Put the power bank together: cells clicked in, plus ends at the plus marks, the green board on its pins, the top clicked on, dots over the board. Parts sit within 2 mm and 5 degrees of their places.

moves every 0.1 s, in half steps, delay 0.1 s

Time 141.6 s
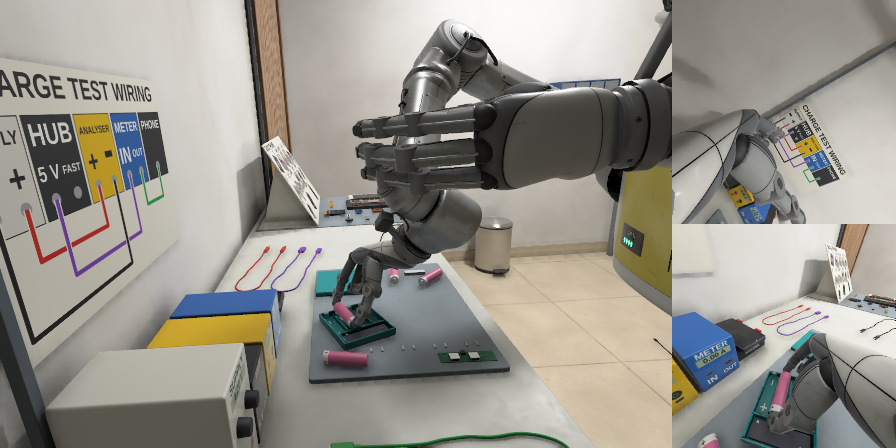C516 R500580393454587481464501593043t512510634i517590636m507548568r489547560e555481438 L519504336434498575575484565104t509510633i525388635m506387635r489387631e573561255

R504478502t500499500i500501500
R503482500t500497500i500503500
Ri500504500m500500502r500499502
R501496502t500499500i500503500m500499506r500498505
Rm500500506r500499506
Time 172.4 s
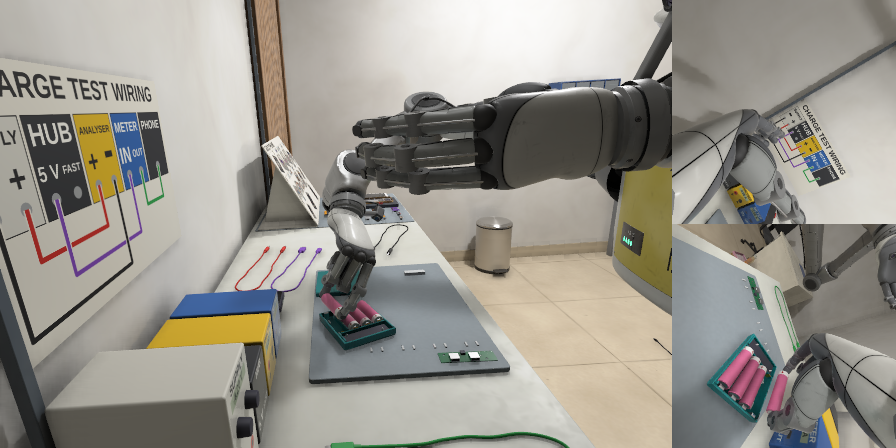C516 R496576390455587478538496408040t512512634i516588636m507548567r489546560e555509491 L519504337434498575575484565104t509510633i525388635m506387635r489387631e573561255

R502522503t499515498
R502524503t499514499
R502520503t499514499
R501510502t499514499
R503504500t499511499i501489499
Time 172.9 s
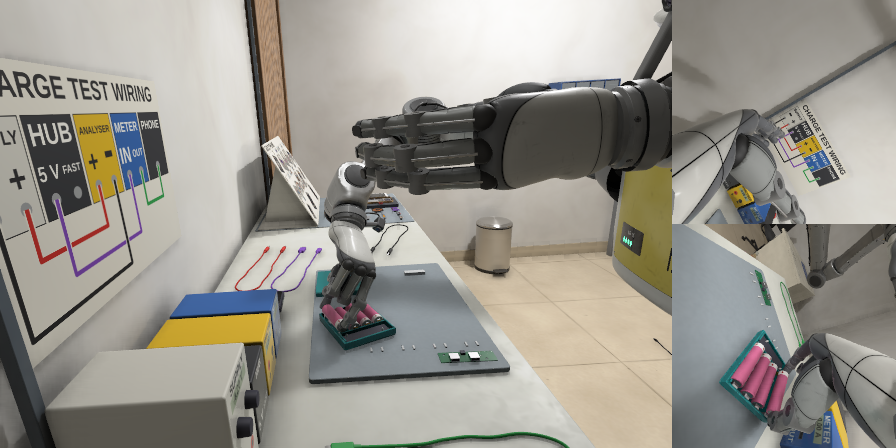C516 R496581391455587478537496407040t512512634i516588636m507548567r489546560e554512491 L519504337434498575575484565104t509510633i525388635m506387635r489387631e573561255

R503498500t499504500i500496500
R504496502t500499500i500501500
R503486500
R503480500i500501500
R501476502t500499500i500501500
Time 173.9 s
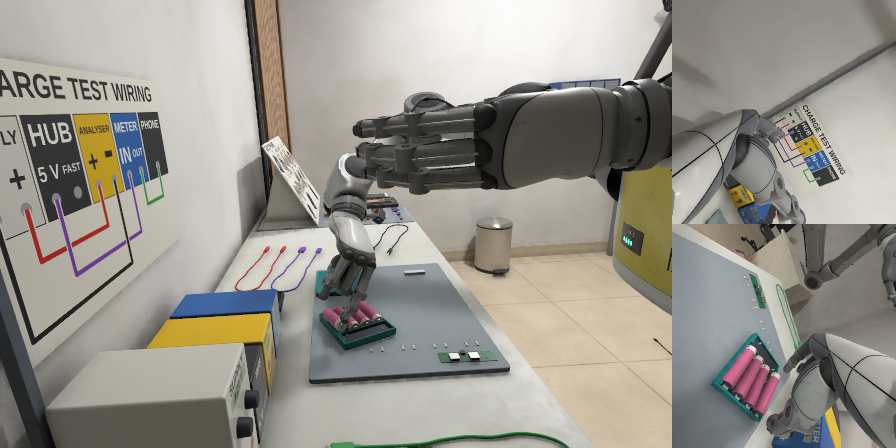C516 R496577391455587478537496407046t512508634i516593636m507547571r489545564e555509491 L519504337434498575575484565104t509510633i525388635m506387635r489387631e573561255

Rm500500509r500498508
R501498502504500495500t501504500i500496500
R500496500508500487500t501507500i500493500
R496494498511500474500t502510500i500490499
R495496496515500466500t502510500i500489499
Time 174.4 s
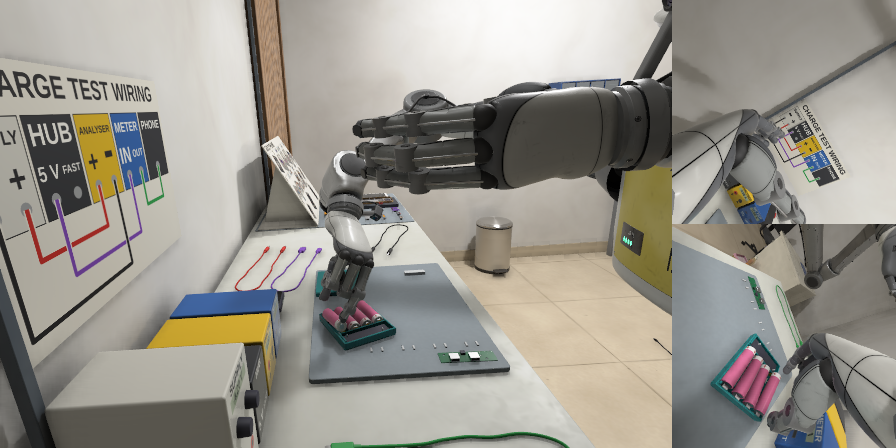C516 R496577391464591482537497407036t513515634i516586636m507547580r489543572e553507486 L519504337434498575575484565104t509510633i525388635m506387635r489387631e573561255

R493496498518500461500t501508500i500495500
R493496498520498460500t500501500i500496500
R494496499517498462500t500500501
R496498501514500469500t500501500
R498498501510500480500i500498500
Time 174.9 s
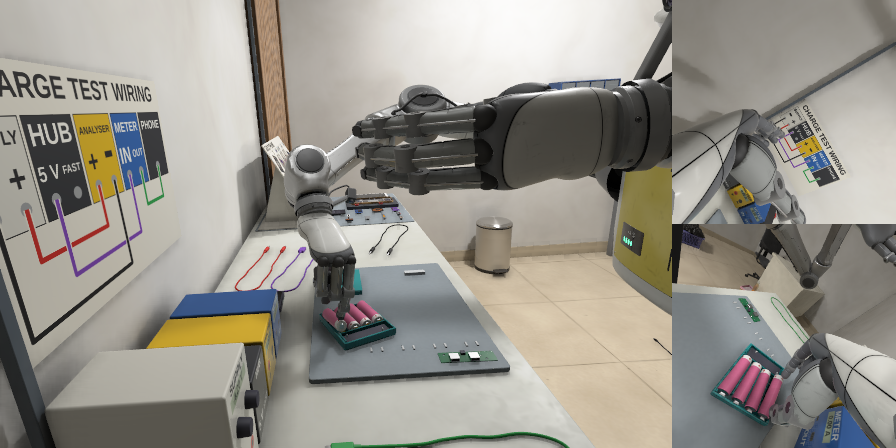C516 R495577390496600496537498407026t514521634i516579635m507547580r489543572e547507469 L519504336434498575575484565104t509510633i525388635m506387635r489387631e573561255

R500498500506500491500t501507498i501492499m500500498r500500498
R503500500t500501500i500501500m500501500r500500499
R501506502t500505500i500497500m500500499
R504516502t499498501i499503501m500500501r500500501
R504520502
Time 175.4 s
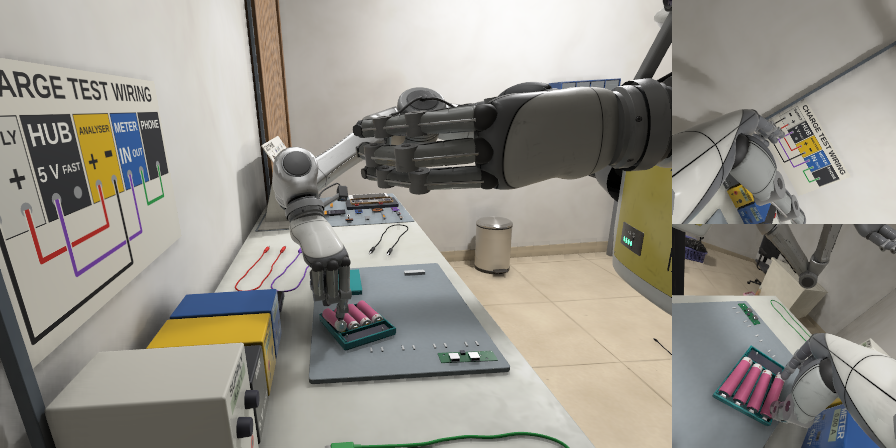C516 R495577390500600498537498407019t515526634i517576635m507547579r489543571e546508466 L519504337434498575575485565104t509510633i525388635m506387635r489387631e573561255

R502524503
R500518503i500502500
R501512502i500502500
hold
hold
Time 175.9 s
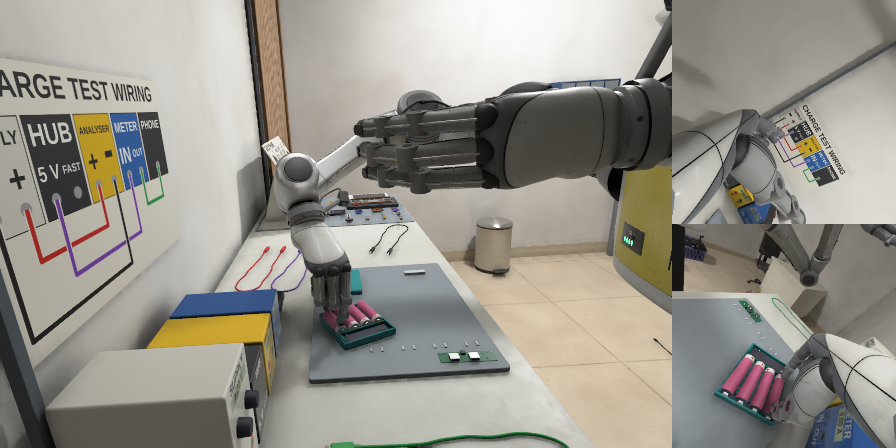C516 R495580390500600499537499407022t514524634i517578635m507547580r489543571e546509466 L519504337434498575575485565104t509510633i525388635m506387635r489387631e573561255

Ri499502500
R502508503t499496500i499504500
R502492503t499491500i499508500
R501478502t498489500i499510500
R503472500t499493500i500505500
R506478501t500499500i501500500
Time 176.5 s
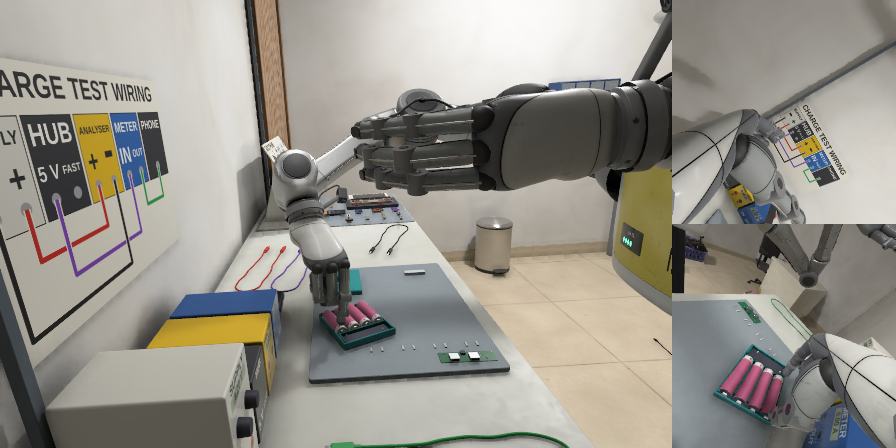C516 R495577390500600499537499407036t513515634i515587635m507547580r489543571e547507466 L518504336434498575575484565104t509510633i525388635m506387635r489387631e573561255

R504488502t501502500i501497500
hold
R501498502
hold
hold
Rt500498501i500504501
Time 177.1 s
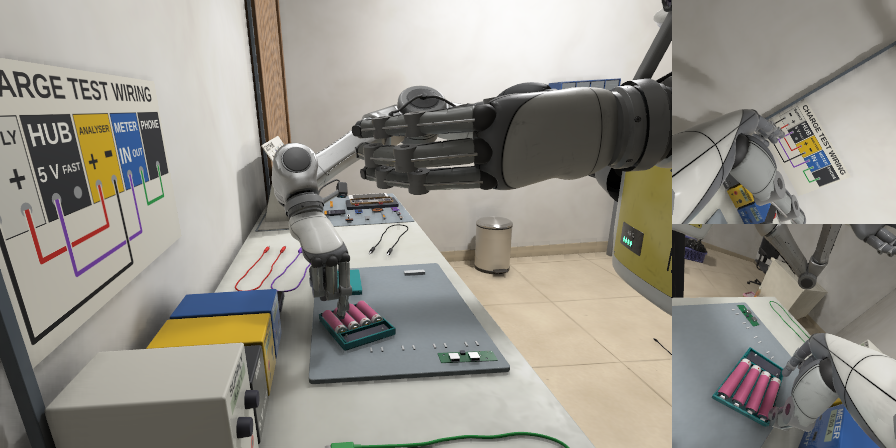C516 R495575390500600498537498407032t513517634i516584635m507547580r489543571e547507466 L519504336434498575575484565104t509510633i525388635m506387635r489387631e573561255

Rt498489502i499513502
Rt497480501i500519501
Rt496478498i500520498
Rt498484497i501515497
hold
hold
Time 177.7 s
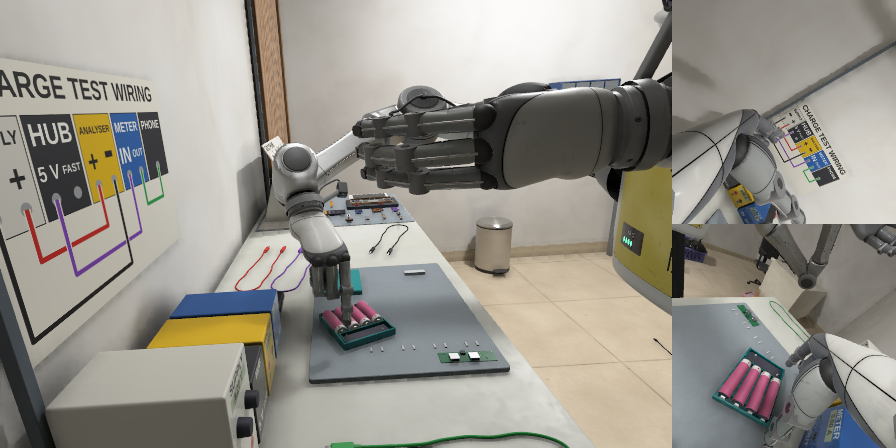C516 R495575390500600498537498407071t509492633i516611635m507547580r489543571e547507466 L519504337434498575575484565104t509510633i525388635m506387635r489387631e573561255

hold
R521492492502506499500t501503500i500495501
R543486480500512497500t501507501i500491501
R571486464499520496500t502509501i500489501
R597494452499528496500t502510500i500490500
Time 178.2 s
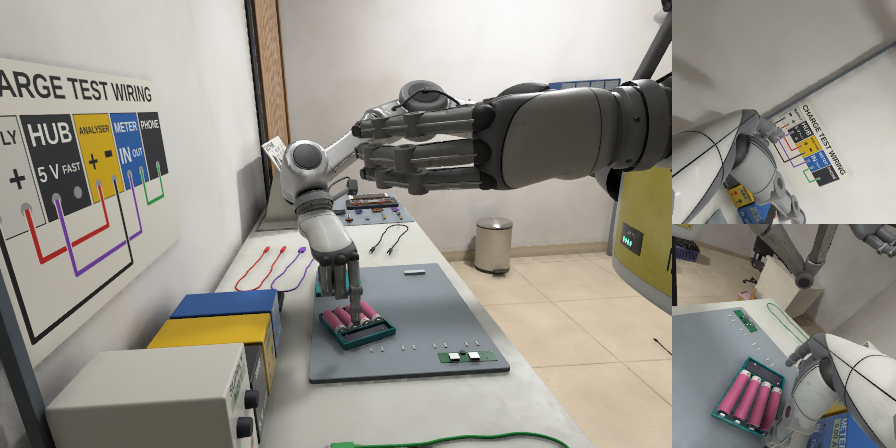C516 R503574386502600499530498404062t510497634i517603635m507547580r489543571e549502469 L519504337434498575575484565104t509510633i525388635m506387635r489387631e573561255

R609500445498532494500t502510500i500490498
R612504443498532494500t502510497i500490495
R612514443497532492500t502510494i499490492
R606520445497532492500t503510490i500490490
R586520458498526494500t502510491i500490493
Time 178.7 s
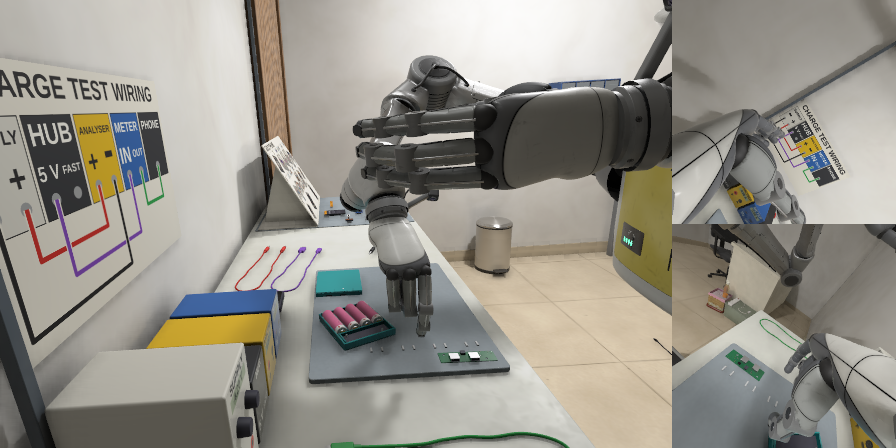C516 R531576371507600497501497400036t513514628i516585627m507547580r489543571e553490470 L519504336434498575575484565104t509510633i525388635m506387635r489387631e573561255

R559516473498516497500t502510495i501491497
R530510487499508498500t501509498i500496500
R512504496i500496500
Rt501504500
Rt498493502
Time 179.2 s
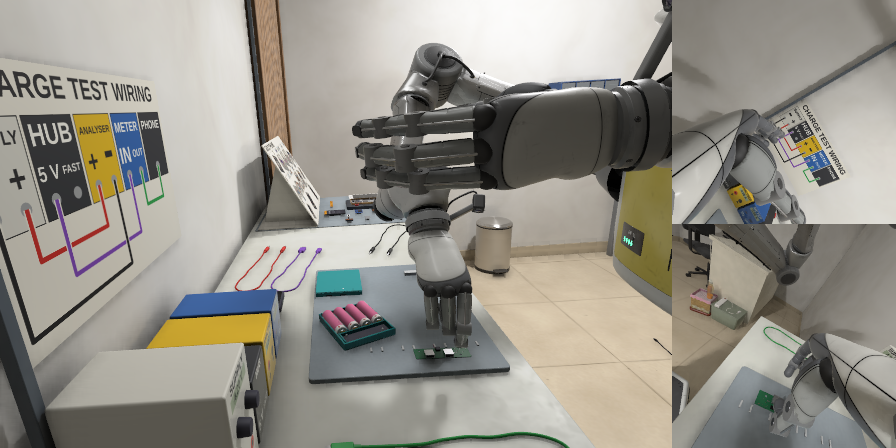C516 R538579367508600496493497400020t516526622i517576624m507547580r489543571e554487466 L519504337434498575575484565104t509510633i525388635m506387635r489387631e573561255

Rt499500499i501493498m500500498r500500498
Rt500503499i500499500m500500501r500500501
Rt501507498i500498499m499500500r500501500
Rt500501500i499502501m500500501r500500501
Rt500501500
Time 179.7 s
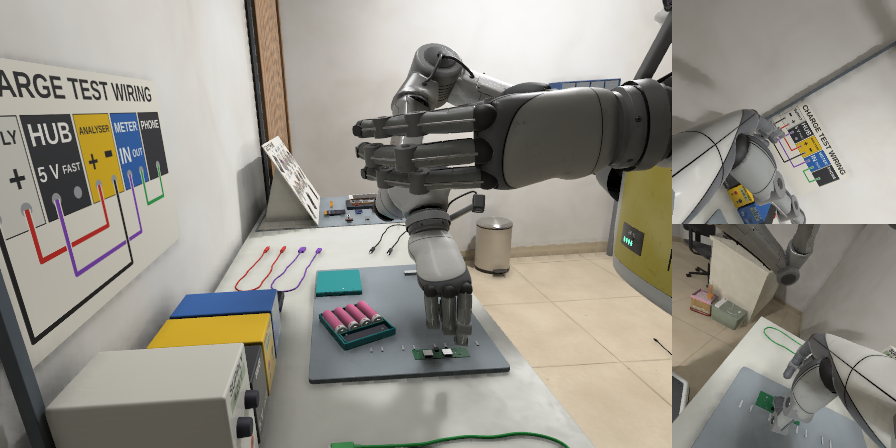C516 R538579367508600496493497400017t516527622i517574624m507547580r489543571e554487466 L519504336434498575575484565104t509510633i525388635m506387635r489387631e573561255

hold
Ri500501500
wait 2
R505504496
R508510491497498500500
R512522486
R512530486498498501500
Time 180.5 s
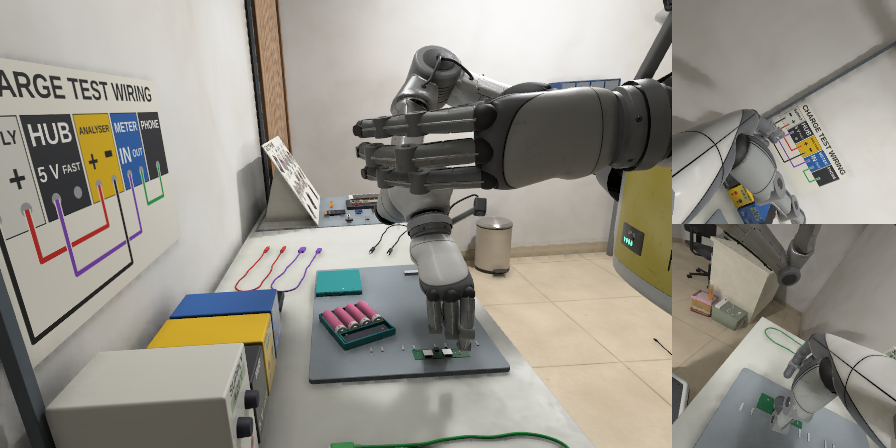C516 R539581365509600495494496400017t516527622i517574624m507547580r489543571e552489465 L519504336434498575575484565104t509510633i525388635m506387635r489387631e573561255

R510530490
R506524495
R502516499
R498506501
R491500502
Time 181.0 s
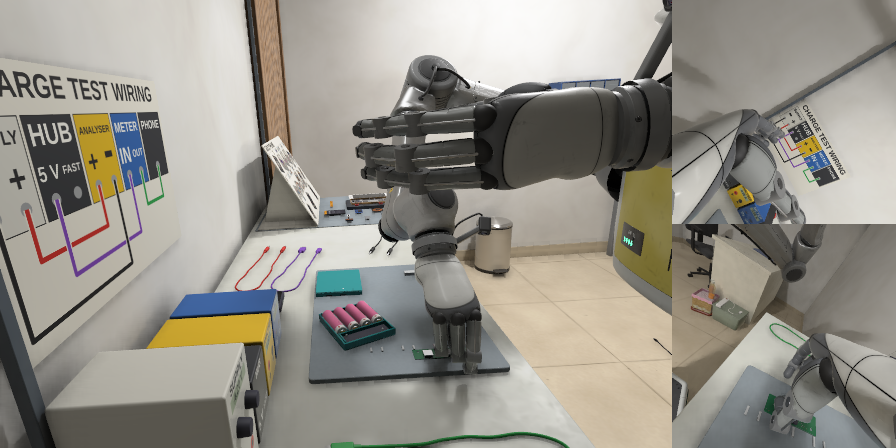C516 R540587363508600495495495400017t516527622i517574624m507547580r489543571e550493463 L519504337434498575575484565104t509510633i525388635m506387635r489387631e573561255

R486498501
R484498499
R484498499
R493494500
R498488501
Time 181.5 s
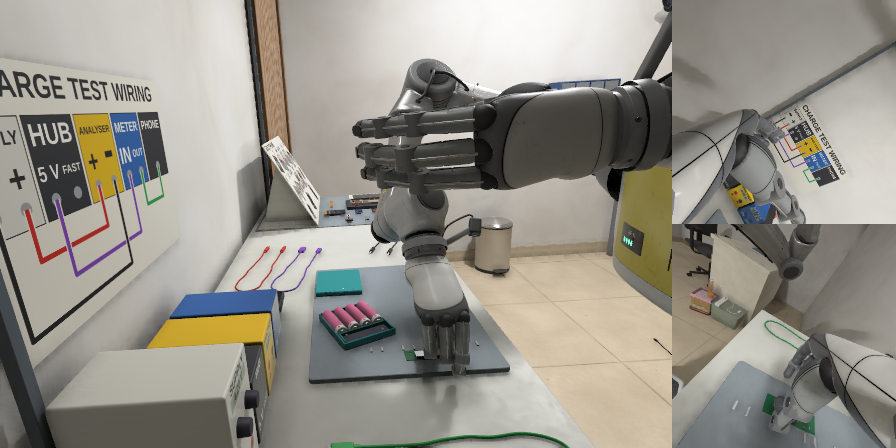C516 R536587363508600495495496400017t516527622i517574624m507547580r489543571e550494463 L519504336434498575575484565104t509510633i525388635m506387635r489387631e573561255

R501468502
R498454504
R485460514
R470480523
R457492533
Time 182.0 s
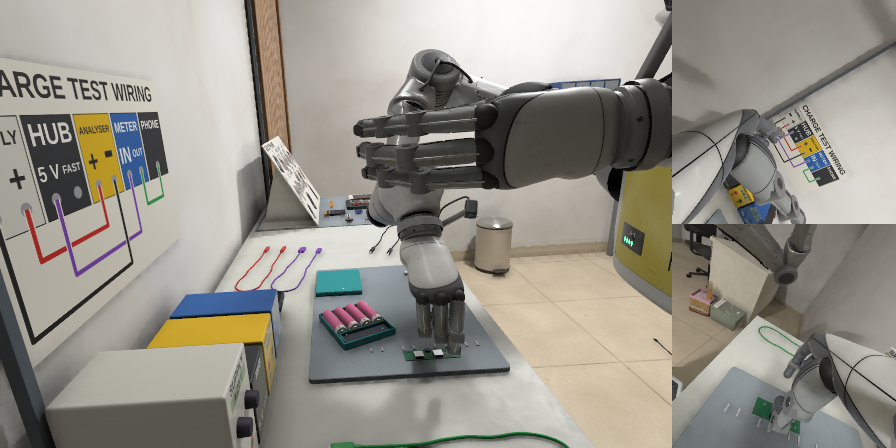C516 R533579365508600495495495400017t516527622i517574624m507547580r489543571e552490465 L519504336434498575575484565104t509510633i525388635m506387635r489387631e573561255

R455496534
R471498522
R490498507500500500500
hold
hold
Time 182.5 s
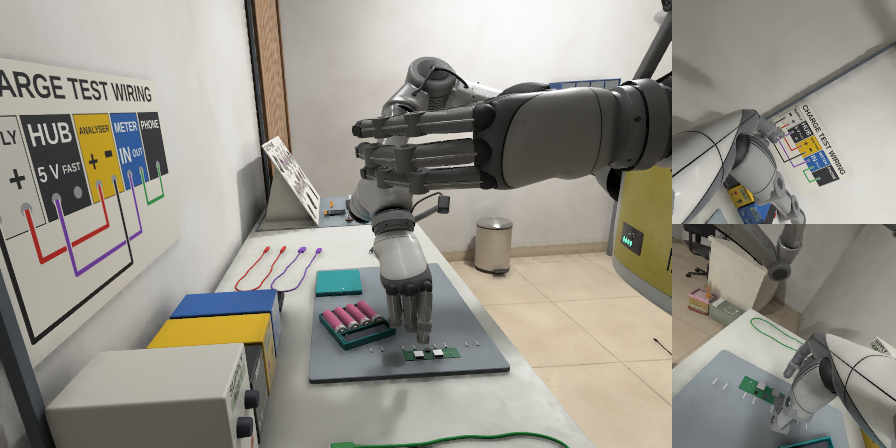C516 R526579369508600495495495400017t516527622i517574624m507547580r489543571e552493468 L519504336434498575575484565104t509510633i525388635m506387635r489387631e573561255

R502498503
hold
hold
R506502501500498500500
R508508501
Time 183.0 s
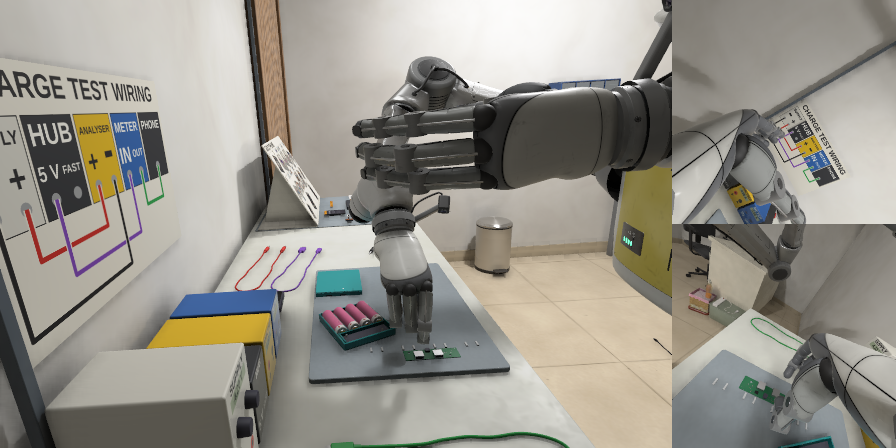C516 R526579370508600495495495400017t516527622i517574624m507547580r489543571e552493468 L519504337434498575575484565104t509510633i525388635m506387635r489387631e573561255

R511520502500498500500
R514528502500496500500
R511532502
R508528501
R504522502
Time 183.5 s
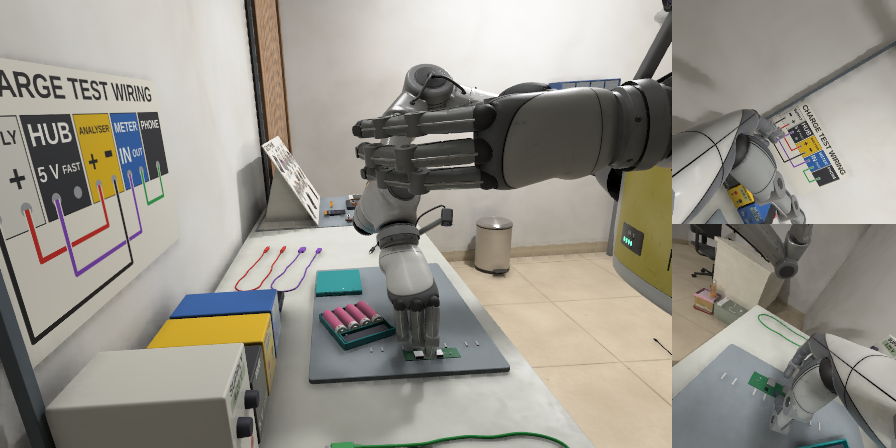C516 R529586370509600495497496400017t516527622i517574624m507547580r489543571e550497468 L519504337434498575575484565104t509510633i525388635m506387635r489387631e573561255

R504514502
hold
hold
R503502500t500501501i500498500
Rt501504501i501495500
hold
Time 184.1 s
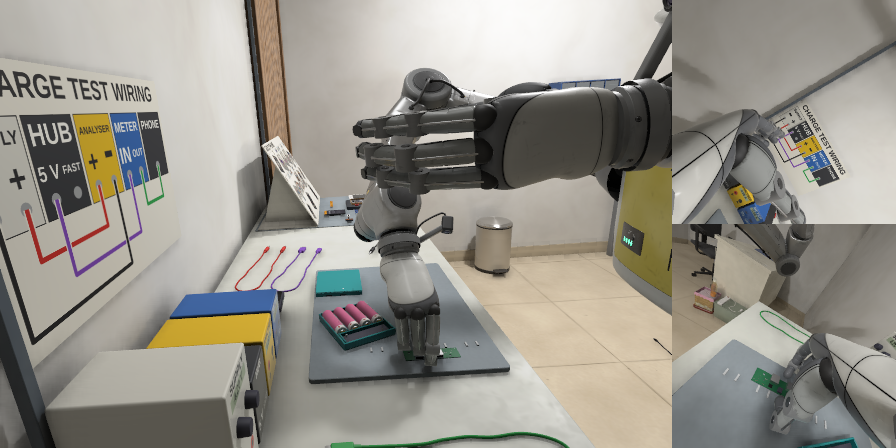C516 R529588370509600495497496400016t516528622i518573624m507547580r489543571e549498468 L519504337434498575575484565104t509510633i525388635m506387635r489387631e573561255

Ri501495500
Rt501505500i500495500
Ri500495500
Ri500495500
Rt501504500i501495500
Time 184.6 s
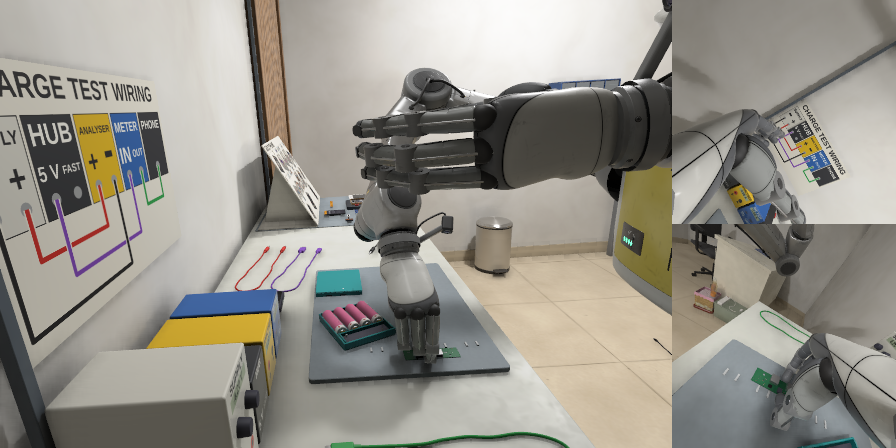C516 R529588369509600495497496400008t517532622i518566624m507547580r489543571e549498468 L519504336434498575575484565104t509510633i525388635m506387635r489387631e573561255

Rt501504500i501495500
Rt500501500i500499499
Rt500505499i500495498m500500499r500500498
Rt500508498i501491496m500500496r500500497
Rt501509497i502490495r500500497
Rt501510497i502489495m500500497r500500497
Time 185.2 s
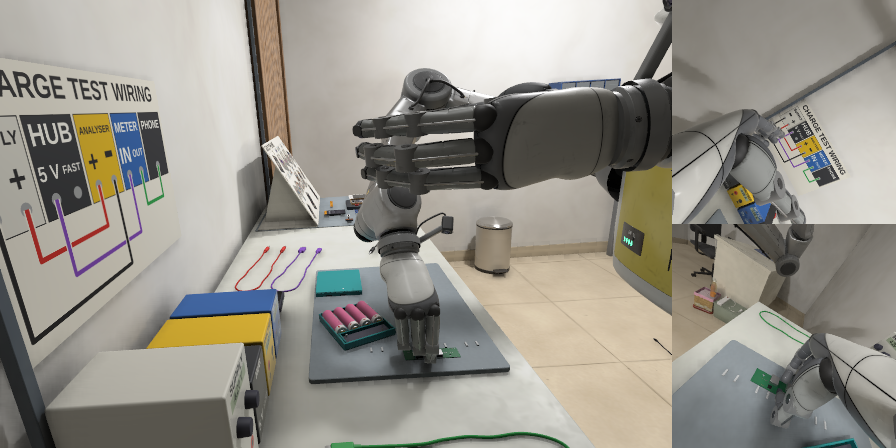C516 R529588369509600495497495400007t517533622i518565624m507547577r489543569e549498468 L519504336434498575575484565104t509510633i525388635m506387635r489387631e573561255

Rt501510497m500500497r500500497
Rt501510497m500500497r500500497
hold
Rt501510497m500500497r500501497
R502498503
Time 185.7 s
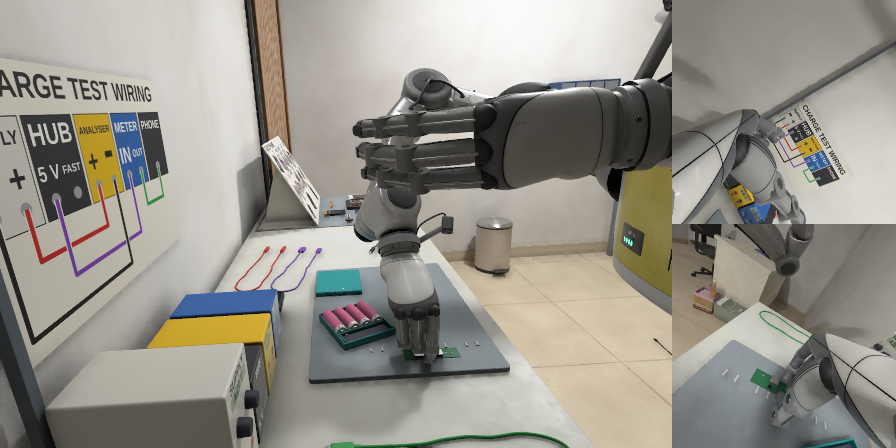C516 R529588369509600495497495400007t517533622i519565624m507547573r489544564e549498468 L519504336434498575575484565104t509510633i525388635m506387635r489387631e573561255

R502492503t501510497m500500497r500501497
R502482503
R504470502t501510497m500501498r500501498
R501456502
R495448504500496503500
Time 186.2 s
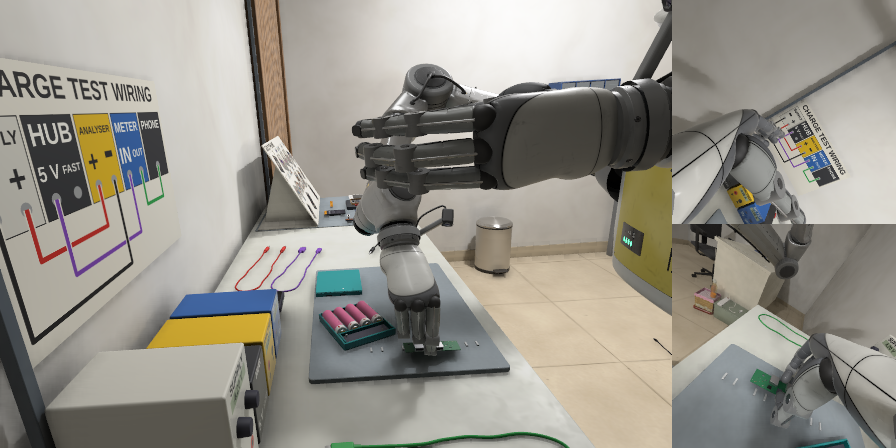C516 R529583370509600495497496400008t517533622i518565624m507548569r489545561e551494468 L519504337434498575575484565104t509510633i525388635m506387635r489387631e573561255

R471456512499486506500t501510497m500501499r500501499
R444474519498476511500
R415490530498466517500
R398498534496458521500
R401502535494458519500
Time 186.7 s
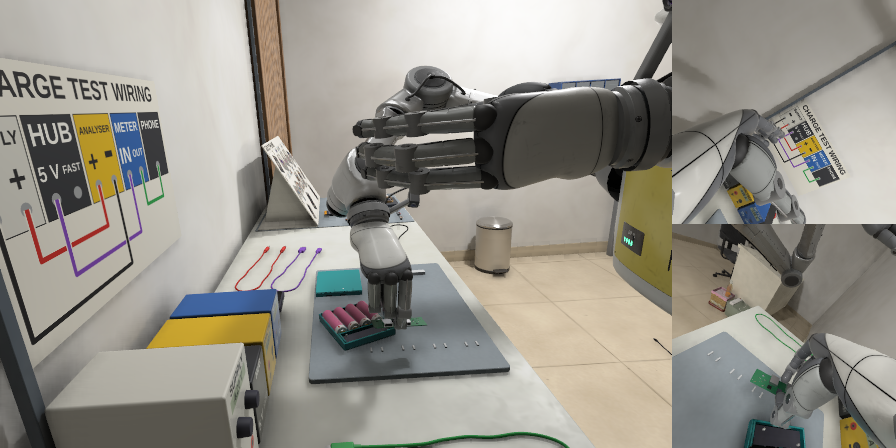C516 R512576375498600494522495403008t517532622i519565624m507549568r489546560e549500469 L519504337434498575575484565104t509510633i525388635m506387635r489387631e573561255

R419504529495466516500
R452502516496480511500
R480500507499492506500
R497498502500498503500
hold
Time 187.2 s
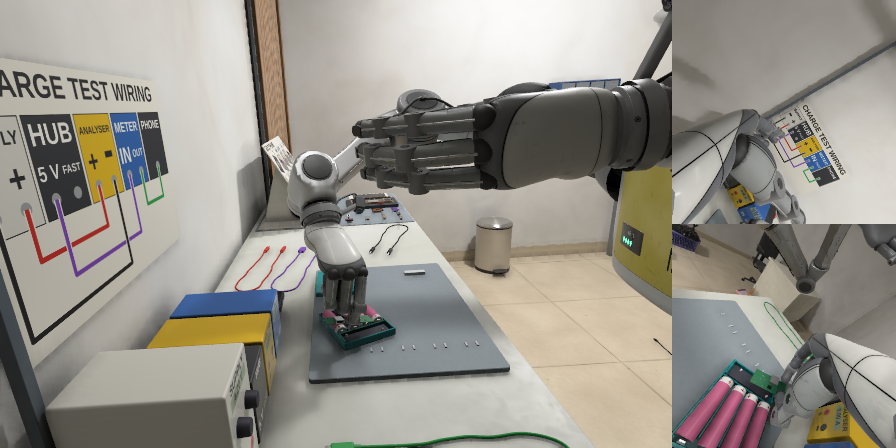C516 R499577378492599490538494408008t517532622i519565624m507549568r489546560e547508467 L519504336434498575575484565104t509510633i525388635m506387635r489387631e573561255

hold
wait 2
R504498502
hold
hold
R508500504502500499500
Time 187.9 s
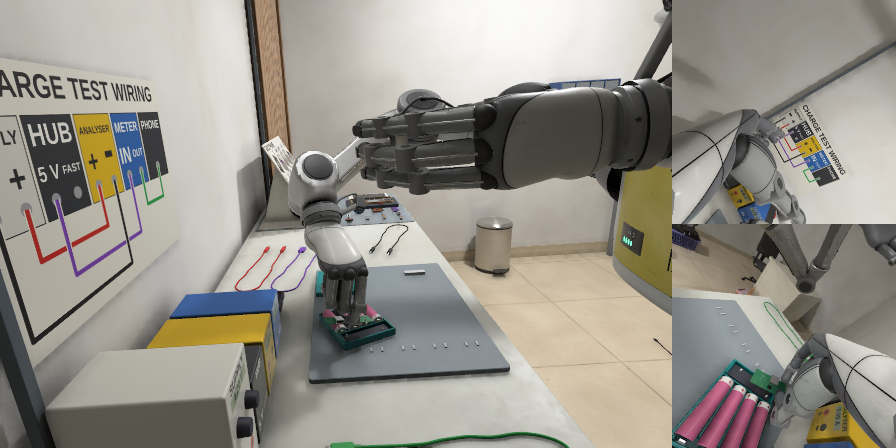C516 R499577379491599490538494408008t517532622i519565624m507549568r489546560e547508467 L519504336434498575575484565104t509510633i525388635m506387635r489387631e573561255

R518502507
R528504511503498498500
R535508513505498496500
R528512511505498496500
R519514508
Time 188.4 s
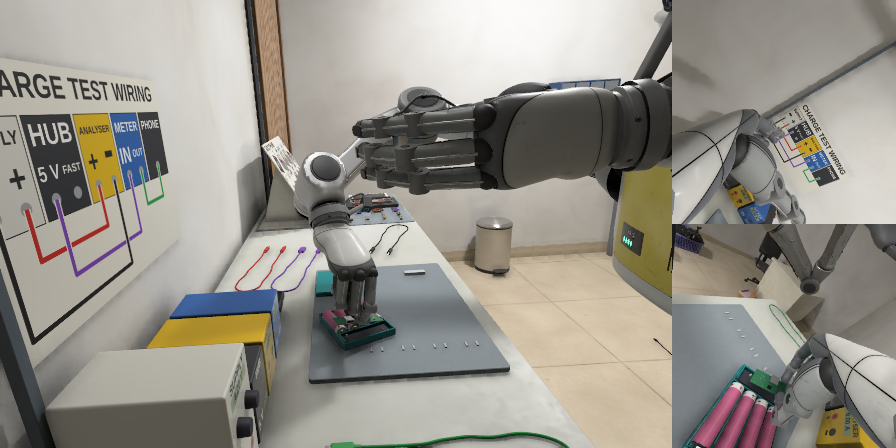C516 R505579381493600493539496408008t517532622i519565624m507549568r489546560e548506470 L519504337434498575575484565104t509510633i525388635m506387635r489387631e573561255

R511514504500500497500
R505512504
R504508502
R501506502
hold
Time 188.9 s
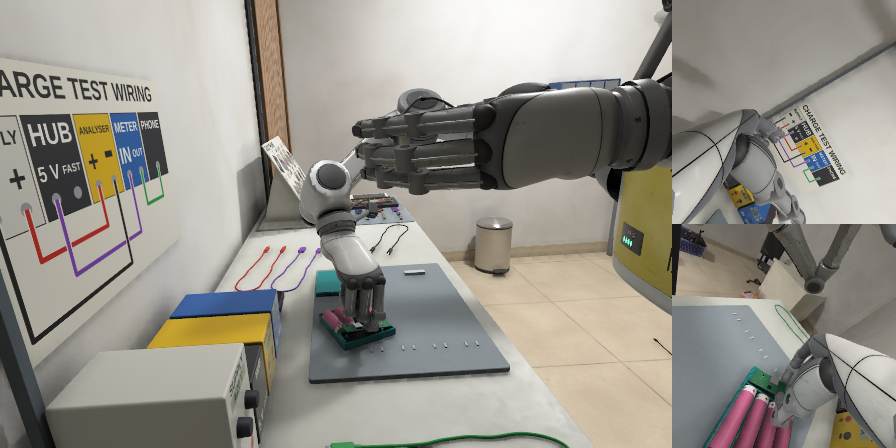C516 R506582381495600493539496408008t517532622i518565624m507549568r489546560e547508470 L519504337434498575575484565104t509510633i525388635m506387635r489387631e573561255

hold
hold
R504498502t500505499i501495498
Rt500501500i500499500
Rt500499500i500501500
hold
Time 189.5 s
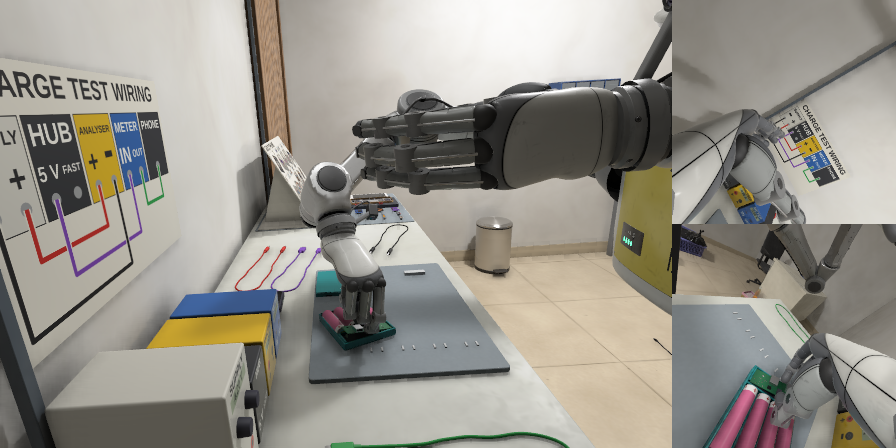C516 R506583381495600493539496408008t517532622i518565624m507549568r489546560e547508470 L519504337434498575575484565104t509510633i525388635m506387635r489387631e573561255

Rt500498500i500502500
Rt499496500i499506500m500499505r500498504
R501496502t499496500i499507500m500498508r500497507
R501490502m500498508r500497507
R500472500t500500499m500500506r500499506
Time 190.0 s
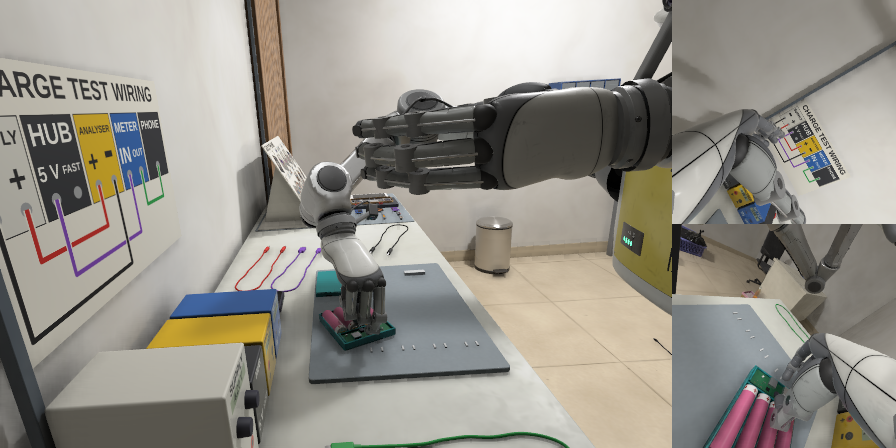C516 R506583381495600493539496408015t516528622i518572624m507547574r489544565e547508470 L519504337434498575575484565104t509510633i525388635m506387635r489387631e573561255

R492454496502500499500t500501500m500500504r500500504
R466446485504500495500r500501503
R441450475504500492500m500500502
R441468475503500490500r500500501
R457486483502500493500
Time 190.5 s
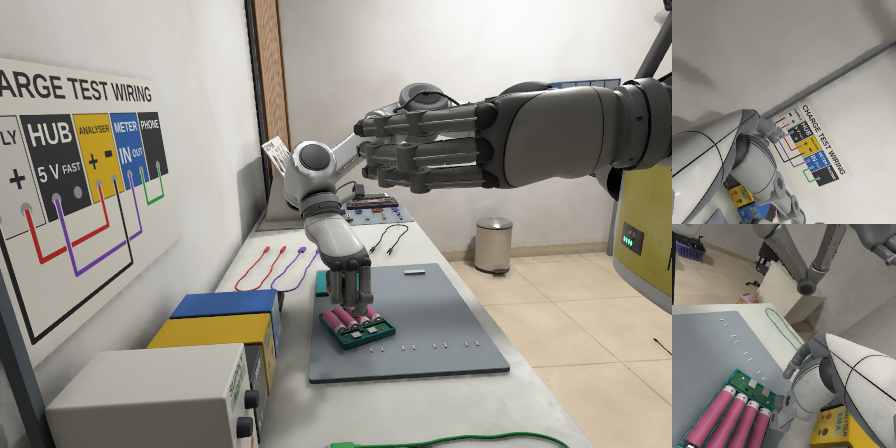C516 R498572378499600495539496408015t516529622i517573624m507547580r489544571e545507458 L519504336434498575574484565104t509510633i525388635m506387635r489387631e573561255

R480496493
hold
hold
hold
hold
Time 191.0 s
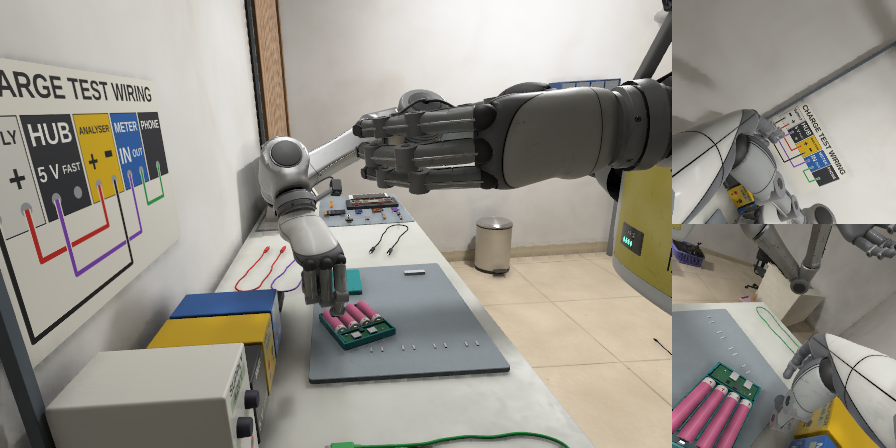C516 R494571376502600496539496408015t516529622i517573624m507547580r489543571e545509454 L519504337434498575575485565104t509510633i525388635m506387635r489387631e573560255

hold
Rt499497503i500504504m499500505
Rt497487510i499517511m498505524
Rt494473511i504530511m497530546
Rt494469507i507528506m501557546
Rt496475501i504517500m501553528
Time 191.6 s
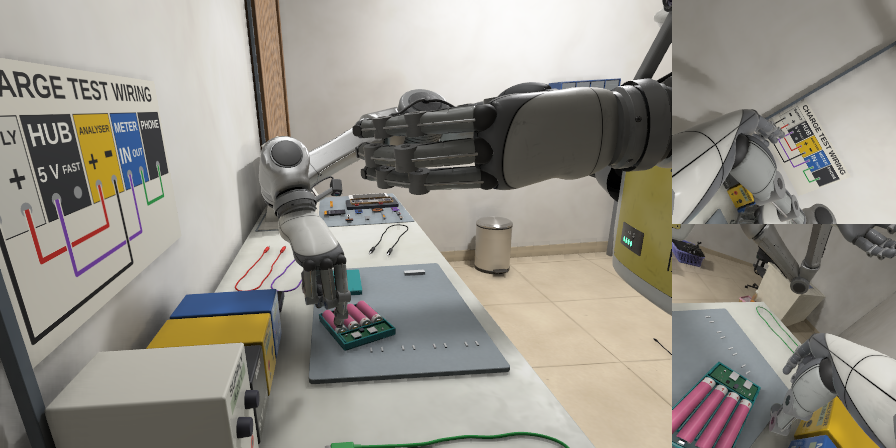C516 R494571376501600496539496408055t512509634i520599636m505562619r489543571e545509454 L519504337434498575575484565104t509510633i525388635m506387635r489387631e573561255

Ri504508499m502537508
Ri503504499m501516501
hold
R504498502500496500500t500499500m500502499
R504498509501484502500
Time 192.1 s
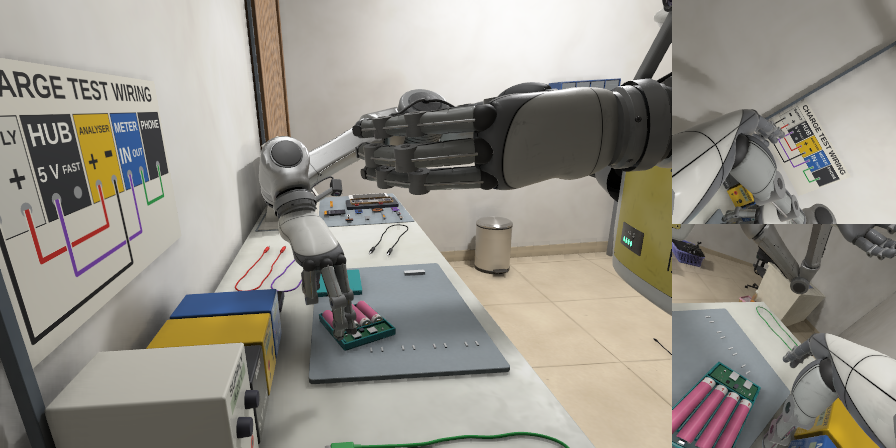C516 R494571376501600496539496408104t509490633i526611635m507612636r489543571e544509454 L519504337434498575575484565104t509510633i525388635m506387635r489387631e573561255

R505498516504466502500
R509498528505438504500
R511498537508414507500
R514498545510400510500
R518494544512398513500
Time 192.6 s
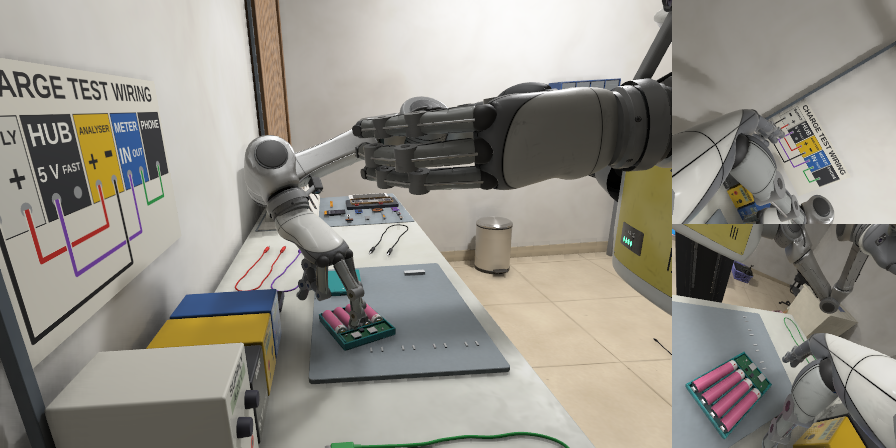C516 R494571382498600499578501438104t509490633i526611635m507612635r489543571e544514440 L519504336434498575575484565104t509510633i525388635m506387635r489387631e573561255

R521492547510398517500
R522492549507398520500e512442489
R520494553503398518500e514432509
R517494552501396514500e516436521
R513496553498396511500e515442529
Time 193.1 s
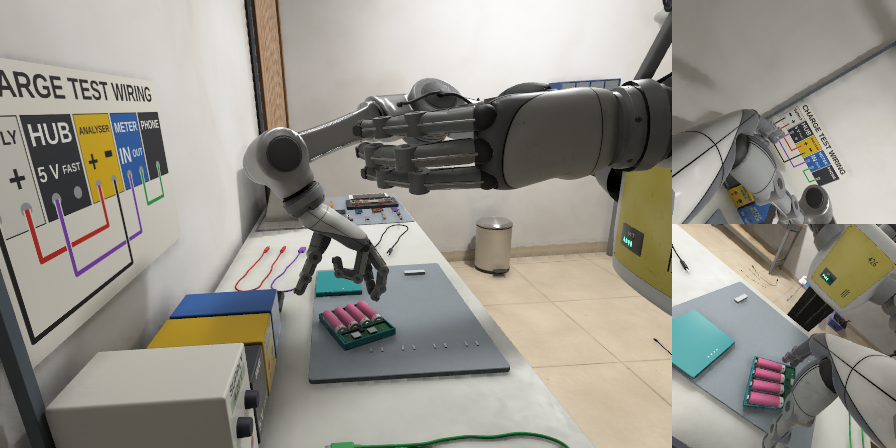C516 R498570394483598495595518524104t509490633i526611635m507612635r489543571e547500440 L519504337434498575575484565104t509510633i525388635m506387635r489387631e573561255

R507496552498398507500e515448534
R505498554500398503500
R504498552500398500500
R502500549504398499500
R499500548507398500500
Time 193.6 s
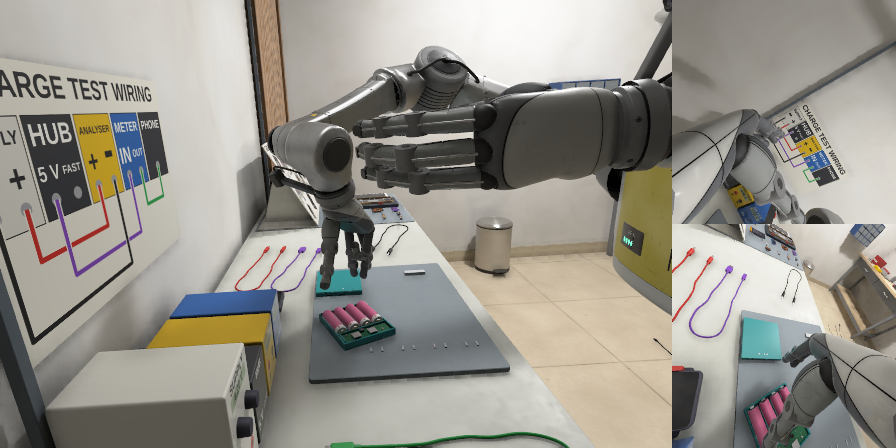C516 R499570406492597479538523590104t509490633i526611635m507612635r489543571e551488452 L519504336434498575575484565104t509510633i525388635m506387635r489387631e573561255

R496502548510398500500e519470538
R496502548514398502500e521468542
R497504545516398505500e522470546
R497506545517398510500e524474555
R498508547514398512500e529478568
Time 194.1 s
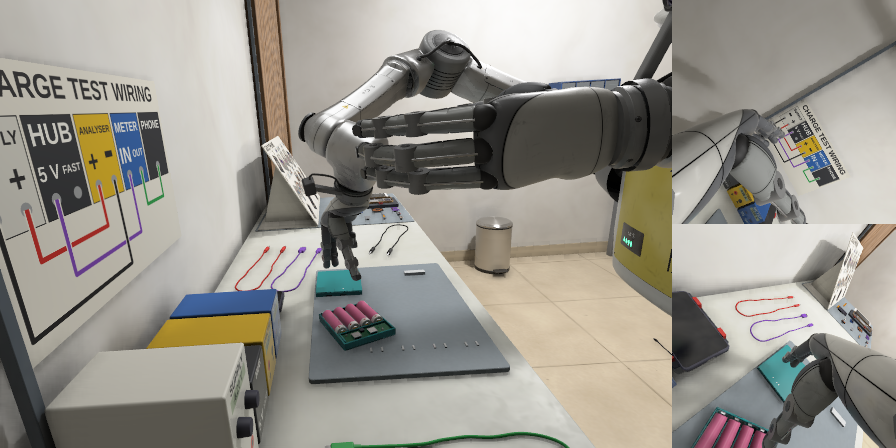C516 R498572418506599489451512586104t509490633i526611635m507612635r489543571e557479464 L519504336434498575575484565104t509510633i525388635m506387635r489387631e573561255

R498508547512398513500
R501510547507400512500
R502512546504404512500
R503512538502424509500
R502510526499446506500e524518562
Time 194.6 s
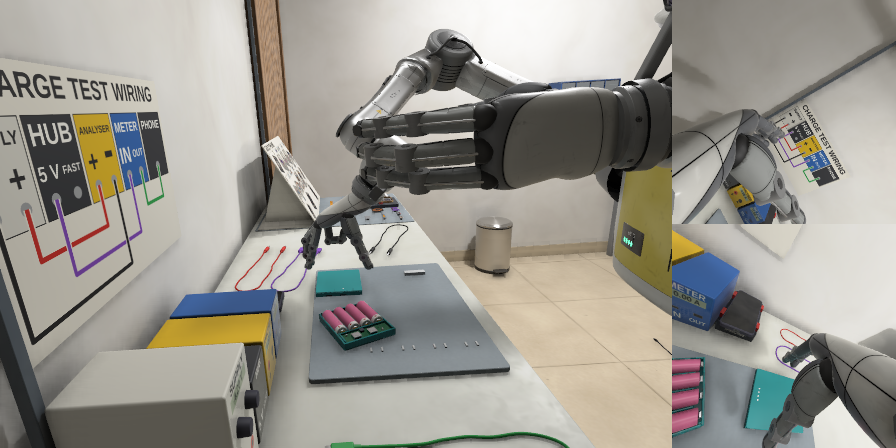C516 R497575430499600501401499517104t509490633i526611635m507612635r489543571e566479488 L519504337434498575575484565104t509510633i525388635m506387635r489387631e573561255

R502506513497472502500
hold
hold
hold
hold
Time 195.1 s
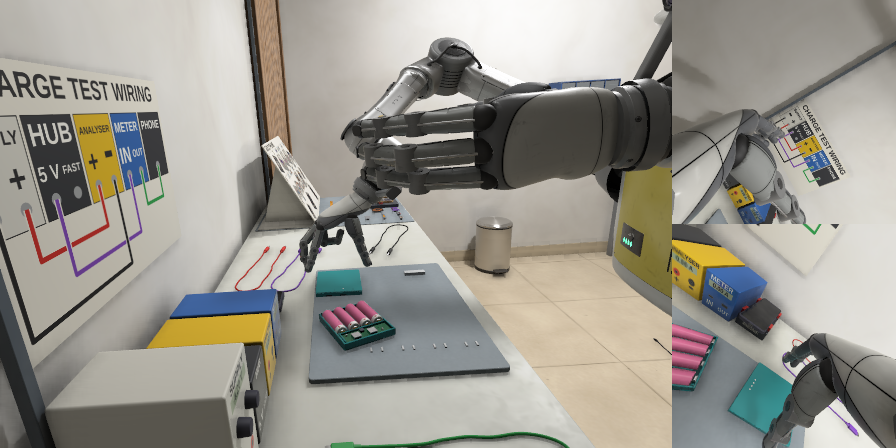C516 R497576432497600500400497499104t509490633i526611635m507612635r489543571e568480492 L519504337434498575575484565104t509510633i525388635m506387635r489387631e573561255

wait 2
R501504502
R501508502
R502518503
R502528503
R502532503
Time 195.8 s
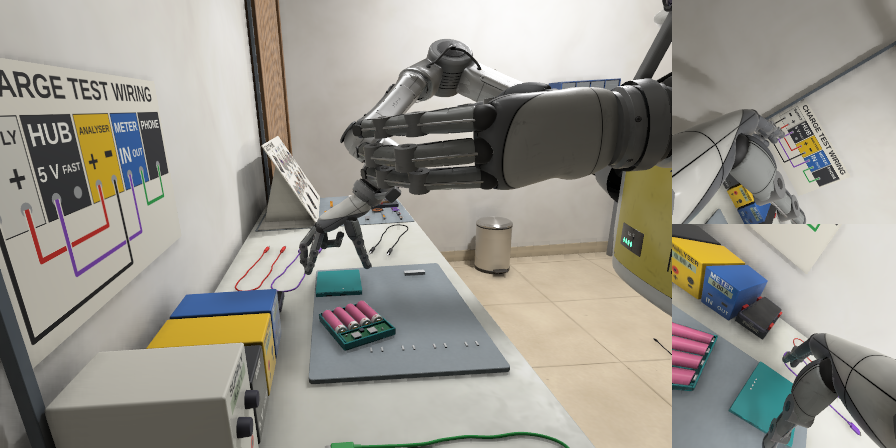C516 R497579432498600500400498499104t509490633i526611635m507612635r489543571e567482492 L519504337434498575575484565104t509510633i525388635m506387635r489387631e573561255

R502530503t500501500i500501500m500498500
R504522502t501505501i500497500m500494500
R503514500t501508501i500493500m500491500
R503506500t502510501i500490500m500490501
Ri500490499m500494500
